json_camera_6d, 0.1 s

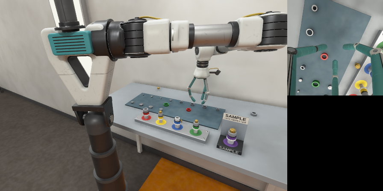R 329 28 949, 8 90 42, -70 35 -62, 45, tips 0 -30 199, 25 15 200, -25 14 199. Base. Camera 561, -8 -90 -42
{"arm": {"position": [0.329, 0.028, 0.949], "rotation": [0.707, 0.250, -0.662, -0.703, 0.349, -0.619], "gripper": 0.045, "thumb": [0.000, -0.030, 0.199], "index": [0.025, 0.015, 0.200], "middle": [-0.025, 0.014, 0.199]}, "base": [0.000, 0.000, 0.000]}

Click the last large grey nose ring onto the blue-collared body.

{"arm": {"position": [0.392, 0.030, 0.943], "rotation": [0.706, 0.248, -0.664, -0.703, 0.354, -0.616], "gripper": 0.046, "thumb": [0.000, -0.029, 0.199], "index": [0.025, 0.015, 0.200], "middle": [-0.025, 0.014, 0.199]}, "base": [0.000, 0.000, 0.000]}
